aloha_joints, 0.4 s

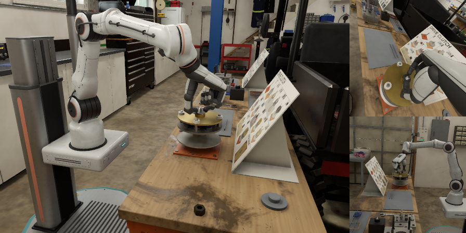R joints 26 12 88 12 89 -103, 596 -97 129, -7 8 -99, 71 70 0, 13, tips 25 41 154, 25 89 157, 9 62 95, -14 59 84, -31 58 76. Torso joints 317. Base. Camera 718 -954 419, -23 91 -33, 97 25 1
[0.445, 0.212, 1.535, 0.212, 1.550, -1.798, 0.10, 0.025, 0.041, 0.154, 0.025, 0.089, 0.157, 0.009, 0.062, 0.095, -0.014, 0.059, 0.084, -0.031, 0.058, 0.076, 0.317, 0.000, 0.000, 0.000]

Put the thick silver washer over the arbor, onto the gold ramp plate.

[0.445, 0.212, 1.536, 0.212, 1.549, -1.797, 0.11, 0.025, 0.039, 0.154, 0.025, 0.090, 0.157, 0.009, 0.062, 0.095, -0.014, 0.059, 0.084, -0.030, 0.058, 0.077, 0.317, 0.000, 0.000, 0.000]
